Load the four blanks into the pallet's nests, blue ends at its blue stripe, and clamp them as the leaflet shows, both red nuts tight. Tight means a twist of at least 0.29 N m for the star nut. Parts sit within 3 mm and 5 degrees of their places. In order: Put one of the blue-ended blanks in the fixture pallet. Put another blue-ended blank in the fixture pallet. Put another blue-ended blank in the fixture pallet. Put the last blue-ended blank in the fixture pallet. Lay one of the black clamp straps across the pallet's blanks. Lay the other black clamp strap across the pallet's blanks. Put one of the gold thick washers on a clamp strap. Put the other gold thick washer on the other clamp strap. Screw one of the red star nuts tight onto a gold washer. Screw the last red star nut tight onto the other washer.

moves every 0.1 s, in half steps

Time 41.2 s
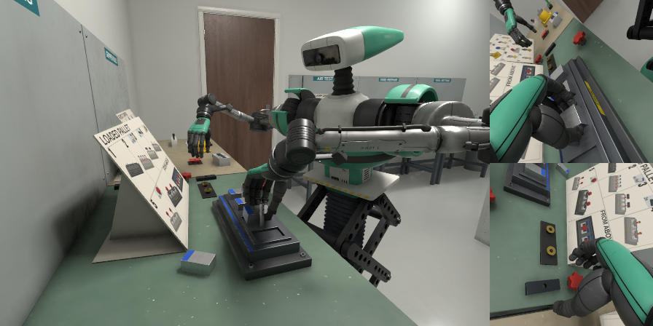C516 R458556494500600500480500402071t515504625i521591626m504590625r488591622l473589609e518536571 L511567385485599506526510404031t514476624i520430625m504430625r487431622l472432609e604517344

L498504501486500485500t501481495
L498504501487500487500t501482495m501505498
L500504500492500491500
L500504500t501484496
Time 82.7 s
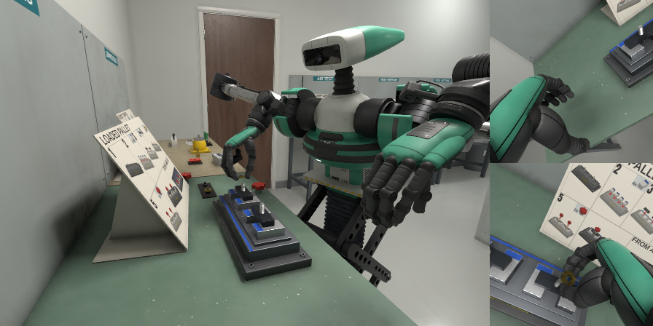C516 R496553411506597475404499471017t516531624i524564626m506563624r490543556l478542551e478494506 L554543335500600501596500528072t515497625i521410625m504409626r487409622l472408608e656523357

R508504490t501510497i498492498m500497499
Rt501508498i498493498m500498499
hold
hold
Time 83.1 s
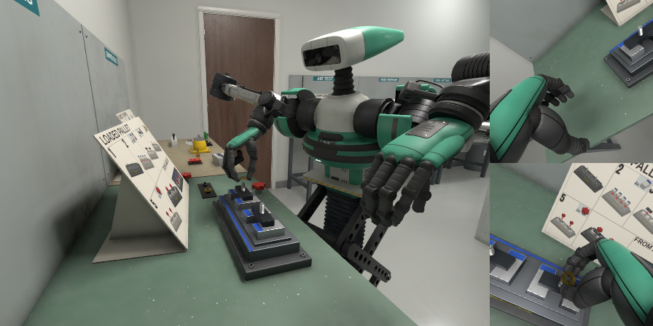C516 R497554410507596474404499471018t515530624i523564626m506563624r490543556l478542551e478494504 L554543335500600501596500528072t515497625i521410625m504409626r487409622l472408608e656523357

hold
R503508501499500498500
R503516501496500498500
R503516501
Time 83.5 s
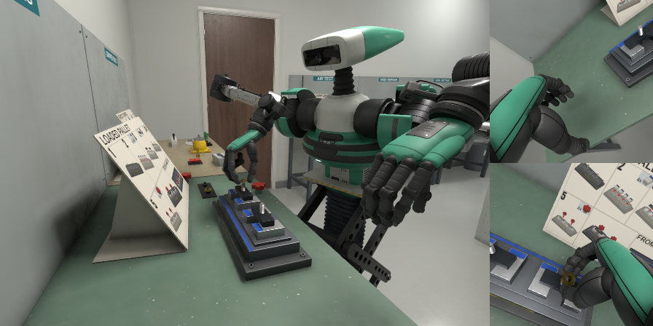C516 R497556410507596473404499471018t515530624i523564626m506563624r490543556l478542551e477495504 L554543335500600501596500528072t515497625i521410625m504409626r487409622l472408608e656523357

R502508499
R501504497
R501502494
R502502496
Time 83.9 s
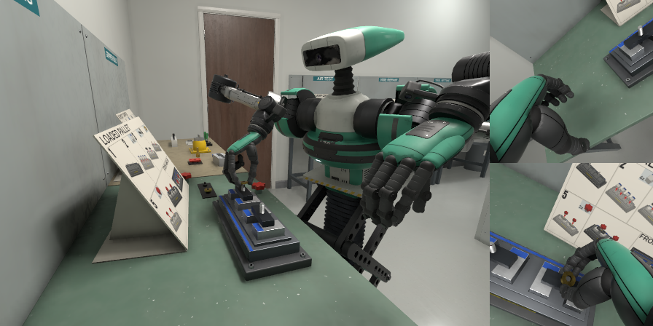C516 R497557409507596473404499471018t515530624i523564626m506563624r490543556l478542551e477496504 L554543335500600501596500528072t515497625i521410625m504409626r487409622l472408608e656523357

R501500497503500501500
R502500496515500505500
R503500493528500510500
R505500492534500511500
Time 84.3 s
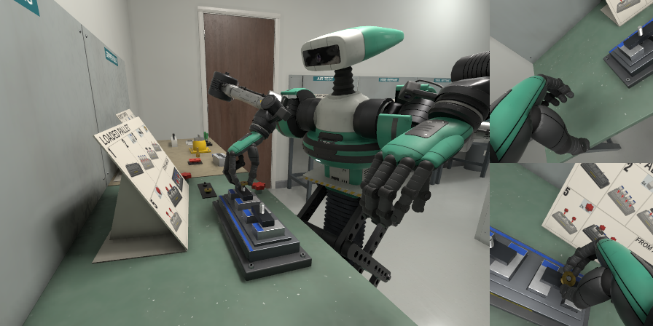C516 R497557409503599486404499471018t515530624i523564626m506563624r490543556l478542551e478494498 L554543335500600500596500528072t515497625i521410625m504409626r487409622l472408608e656523357

R503500493531500511500
R502500496519498507500
Rt502511497i499492497
R501500502502500499500t502512496m500497499
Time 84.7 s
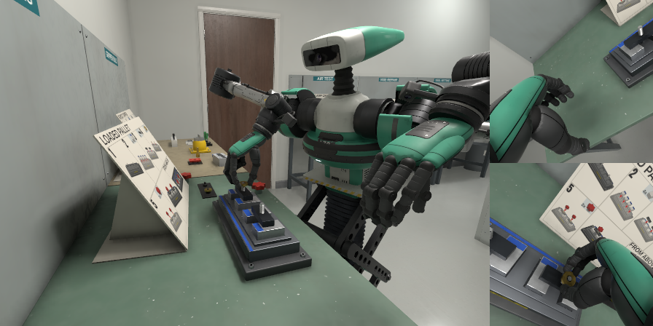C516 R497557409499600497405499470018t515530624i524563625m506564624r490543556l478542551e480492491 L554543335500600501596500528072t515497625i521410625m504409626r487409622l472408608e656523357

Rt502509498i499493498m500498500e505492497
hold
Rt501508498
R500500500
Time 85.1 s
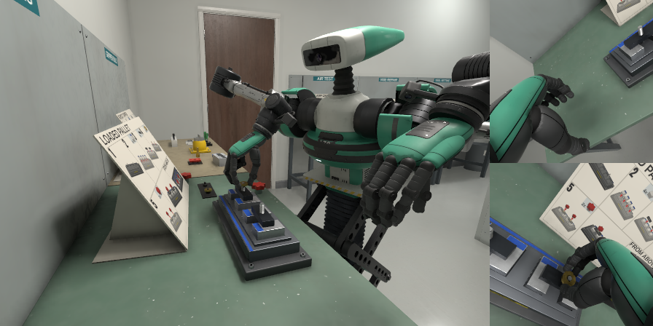C516 R498557409500600498405499470018t515531624i524564626m506564625r490543556l478542551e481490490 L554543335500600501596500528072t515497625i521410625m504409626r487409622l472408608e656523357

hold
hold
R500500500
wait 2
R498510501498500504500
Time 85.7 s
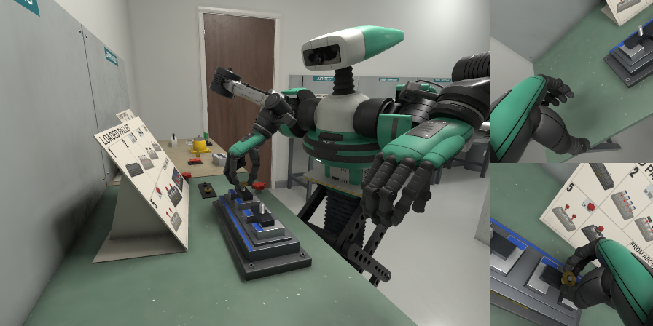C516 R498557409500600498405499470018t515531624i524564626m506564625r490543556l478542551e481491490 L554543335500600501596500528072t515497625i521410625m504409626r487409622l472408608e656523357

R501518502497500507500
R501518502
R501510502t502506498i499495498m500498499
R500506500t501502500i500498500m500499500
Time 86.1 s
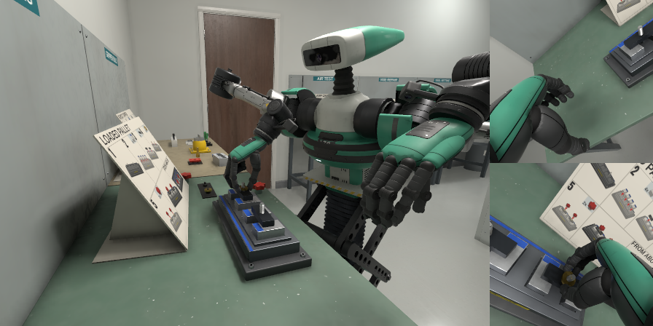C516 R497560409497600496405496470018t515530624i524563625m506564625r490543556l478542551e481492489 L554543335500600501596500528072t515497625i521410625m504409626r487409622l472408608e656523357

Rt500499500i500501500m500501500
Ri500501500m500502500
Rt500499500i500502500m500503501
Rt500499500i500502500m500503501
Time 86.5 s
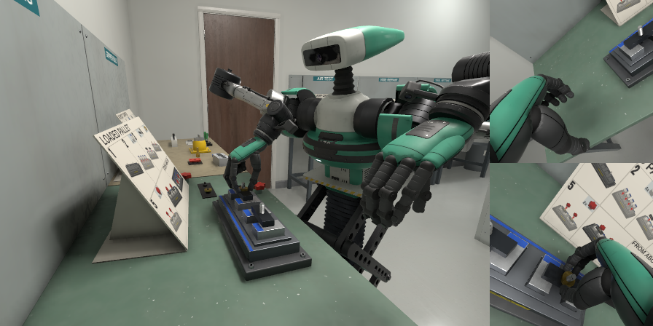C516 R497561409497600496405496470022t515528624i524565626m506565625r490543556l478542551e481492489 L554543335500600501596500528072t515497625i521410625m504409626r487409622l472408608e656523357

R499496503t500498500i500503500m500503501
R497474507t500493500i500508500m500507500r500499502l500499501
R490454514500496500500i500506500m500505500r500498506l500499503
R469462544500480500500r500499504l500499504
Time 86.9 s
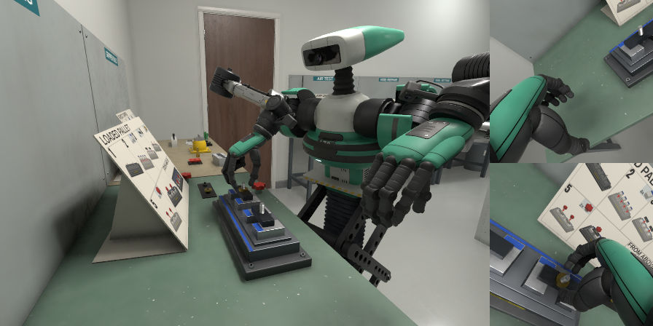C516 R497556410497600496405496469034t515523624i524572626m506572625r490542558l478541552e481490492 L554543335500600501596500528072t515497625i521410625m504409626r487409622l472408608e656523357

R448486574502460499500r500498506l501498506e485518641
R438504588502444499500r500499505e494538674
R440510587502436499500i500499500l501499504
R444516582503432501500
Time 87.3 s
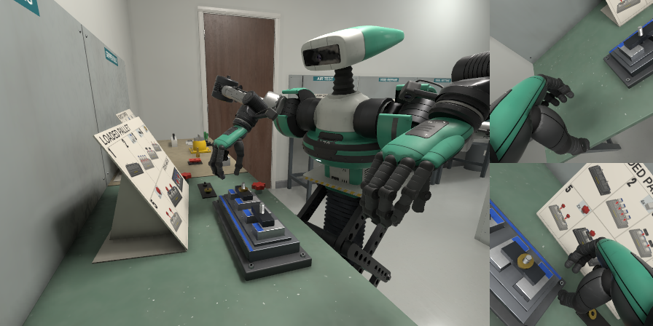C516 R485555426499600497422497438036t515521624i524573626m506572625r490540565l479539558e479498524 L554542335500600501596500528072t515497625i521410625m504409626r487409622l472408608e656523357

R444522579504432499500r500500501
R443526580504434499500l500500501
R441530581503436501500
R446538575501444502500
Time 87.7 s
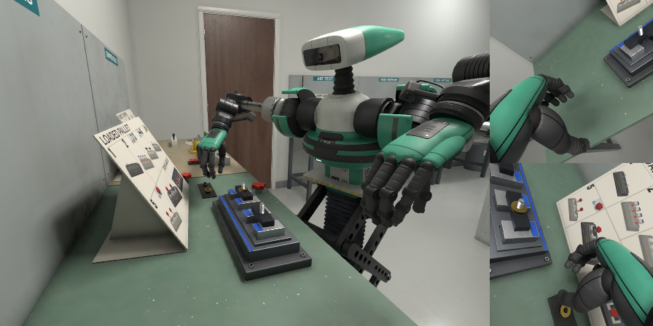C516 R473561443500600500459500409036t515521624i524572626m506572625r490541566l479539560e489512550 L554543335500600501596500528072t515497625i521410625m504409626r487409622l472408608e656523357

R453542564501458502500
R469540544500476500500
R483534525500490500500
R495522510
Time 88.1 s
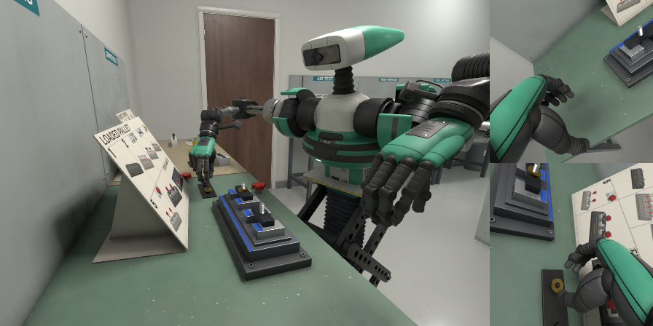C516 R466569453500600499478499402036t515521624i524572626m506572625r490540566l479539560e495518557 L554543335500600501596500528072t515497625i521410625m504409626r487409622l472408608e656523357

hold
R500500500
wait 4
R500498500
hold
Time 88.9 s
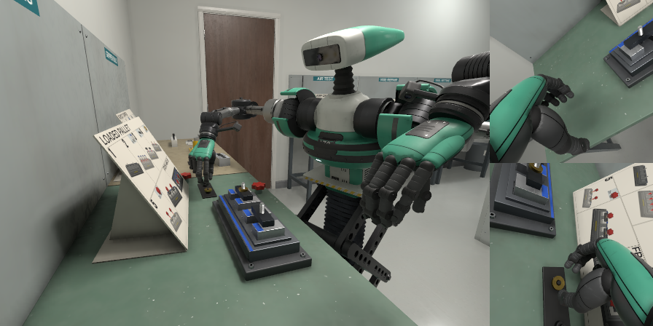C516 R466570453499600500478500402036t515521624i524572626m506572625r490540566l479539560e495518557 L554543335500600501596500528072t515497625i521410625m504409626r487409622l472408608e656523357

hold
hold
R500516500
R501532502
R501538502
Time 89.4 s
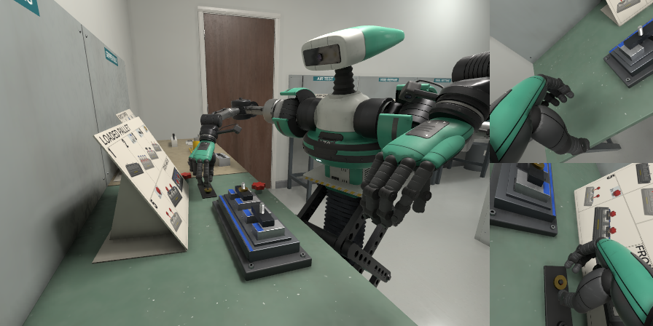C516 R466573453499600500478500402036t515521624i524572626m506572625r490540566l479539560e495519557 L554543335500600501596500528072t515497625i521410625m504409626r487409622l472408608e656523357

R500532500
R500522500
R500514500t500503500i500496500m500497500
Rt500508500i500494500m500492500
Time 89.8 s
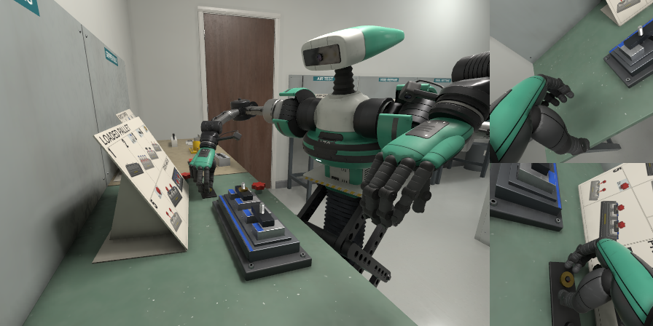C516 R466578453499600500478500402035t515521624i524571626m506572625r490540566l479539560e495519557 L554543335500600501596500528072t515497625i521410625m504409626r487409622l472408608e656523357

R502502499t500510500i500494500m500495500
Rt500504500i500494500m500495500
Rt500504500i500495500m500496500
Rt500502499i499498499m500498499
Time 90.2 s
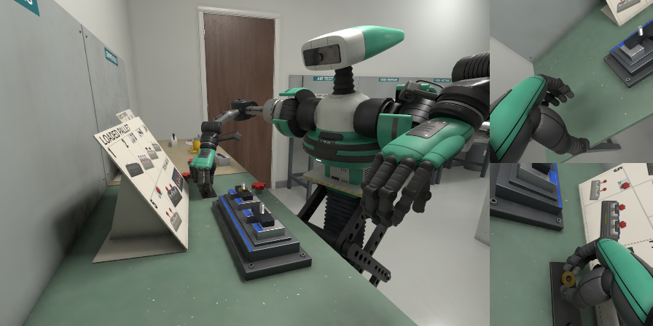C516 R466579453499600500478500402021t515528624i524564626m506565625r490540566l479539560e494519557 L554543335500600501596500528072t515497625i521410625m504409626r487409622l472408608e656523357

Rt501508498i499497499m500497499r500500498l500500498
Rt501512496i499495498m500496498r500500497l501500497
R500494500
R500468500t501511497i499493498m500495498r500500497l501501497
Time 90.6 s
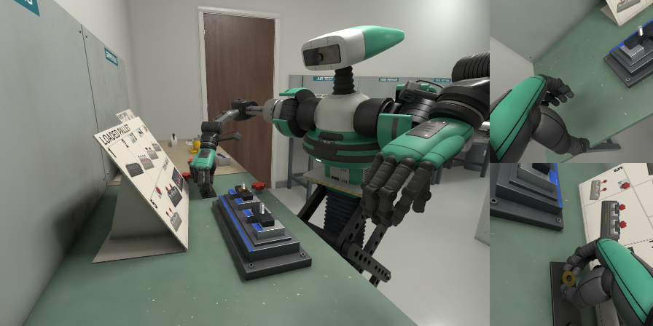C516 R466579453499600500478500402018t515531624i524564625m506564625r490540563l479539557e495519557 L554543335500600501596500528072t515497625i521410625m504409626r487409622l472408608e656523357

R504440495500502500500t501508498i499494498r500500497
R516420470500512500500l500500498
R531414442501524497500m500496499r500500497l500500498e465462461
R544422414499534496500t501510498l500500498e450442435 Le500504500
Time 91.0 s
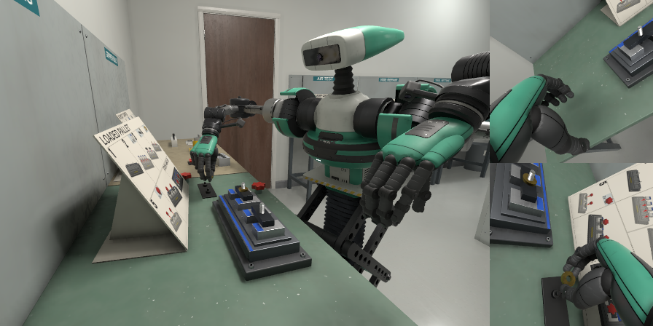C516 R470564448500600500470500405018t515530624i524564625m506563625r490540560l479540554e492515554 L554543335500600500596500528072t515497625i521410625m504409626r487409622l472408608e656523357

R552438400497542492500t501511497r500501497l500501498e445432416
R554456396495548489500t501513497i499493499m500495498l500501498e448434402
R554462393491552487500i499493498e457432387
R557468394486554485500i499492498m500494498r500501499
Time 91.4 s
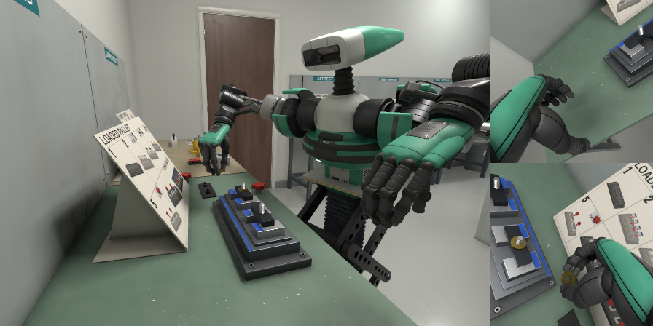C516 R480553426506600495441500419018t515531624i524564626m506563625r490541557l478541552e481501533 L554543335500600501596500528072t515497625i521410625m504409626r487409622l472408608e656524357

R560474394484554487500l500501499
R559480392485552488500e490452363
R559486390486550490500t501513496r499501499e504458352
R562492386488548493500e520464344
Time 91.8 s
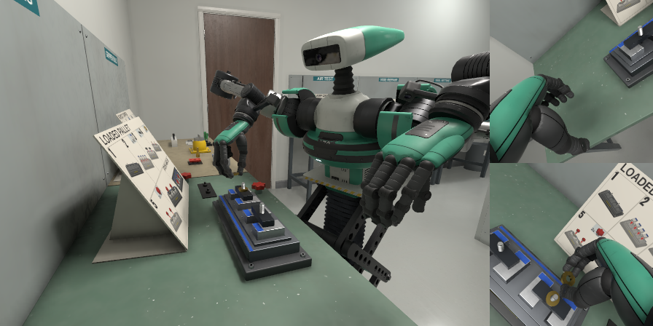C516 R493549403510598482415499447017t515531624i524563625m506563625r490542557l478542551e479491505 L554543335500600500596500528072t515497625i521410625m504409626r487409622l472408608e656523357

R563498388491544497500e534476344
R559506397494534499500e543488360
R551514414497522499500e543502386
R535522439497510499500e530508425
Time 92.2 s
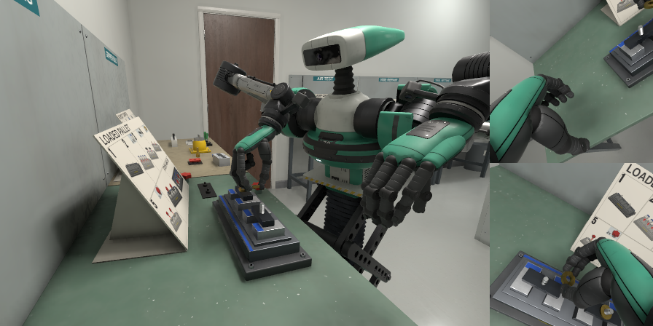C516 R505550381507597476405499469017t515531624i524563625m506563625r490543556l478542551e487488476 L555543335500600500596500528072t515497625i521410625m504409626r487409622l472408608e656523357

R519528466
R506516487t501512497i498493498m500495498
hold
hold
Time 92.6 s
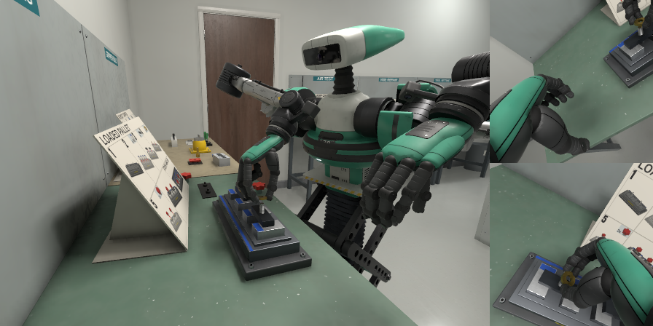C516 R507554377507597475404499470018t515531624i524564625m506563625r490543556l478542551e489490470 L554543335500600500596500528072t515497625i521410625m504409626r487409622l472408608e656523357

hold
R502506499
R503514501499502503500
R503514501
